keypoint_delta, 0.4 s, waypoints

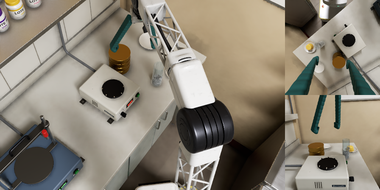R 30 1123 954, -6 97 25, -98 -2 -18, 165. Camera 2250, 5 85 52, 100 -6 0

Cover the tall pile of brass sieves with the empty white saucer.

R553570603492483535501490536
